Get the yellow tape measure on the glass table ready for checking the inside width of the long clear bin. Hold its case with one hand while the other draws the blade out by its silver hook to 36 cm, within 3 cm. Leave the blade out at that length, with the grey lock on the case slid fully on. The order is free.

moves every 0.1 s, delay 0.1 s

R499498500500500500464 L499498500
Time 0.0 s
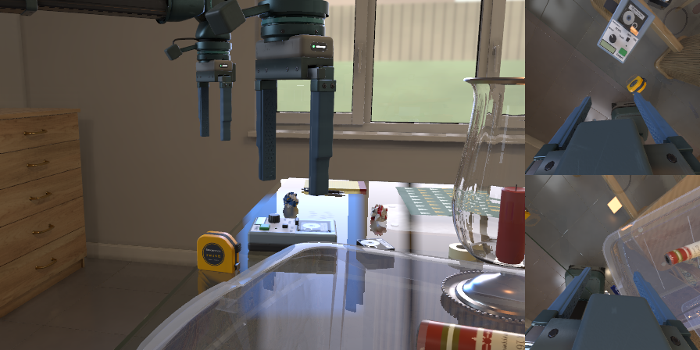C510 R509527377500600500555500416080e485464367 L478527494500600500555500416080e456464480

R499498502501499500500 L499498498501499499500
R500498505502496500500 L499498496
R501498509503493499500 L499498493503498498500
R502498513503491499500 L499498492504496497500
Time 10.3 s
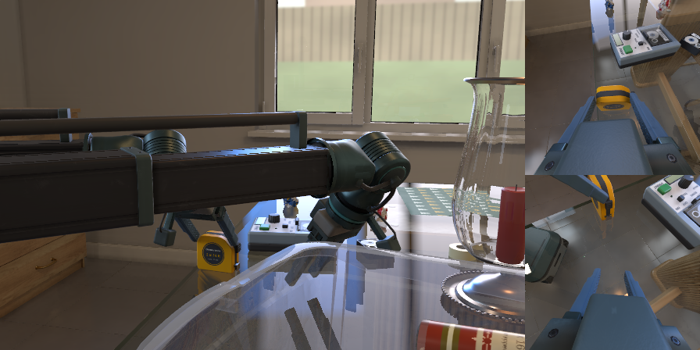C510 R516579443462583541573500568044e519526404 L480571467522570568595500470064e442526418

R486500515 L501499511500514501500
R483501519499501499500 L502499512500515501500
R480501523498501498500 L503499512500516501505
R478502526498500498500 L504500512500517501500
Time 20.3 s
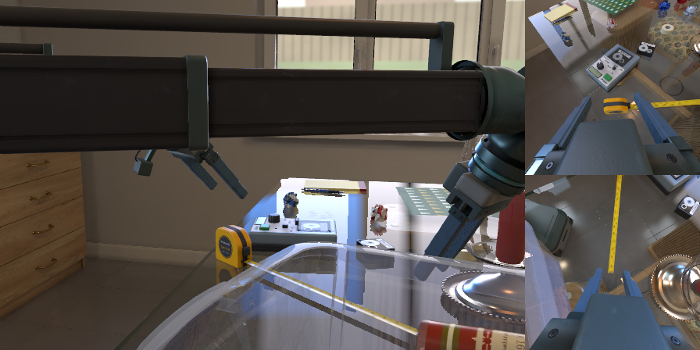C510 R554560401468588535574500567038e550504371 L486550476550572548568502426080e431504436

hold
hold
hold
hold
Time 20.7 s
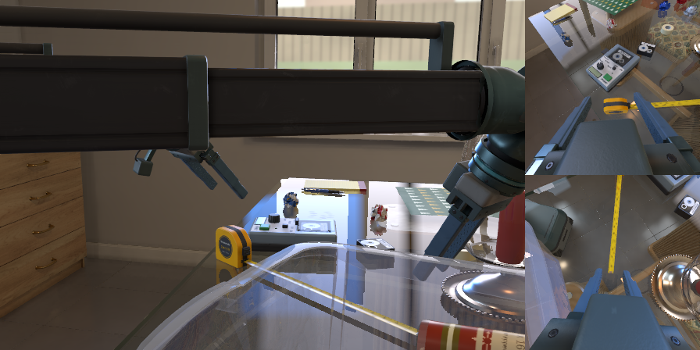C510 R554560401468588535574500567038e550504371 L486550476550572548567502426080e431504436

done
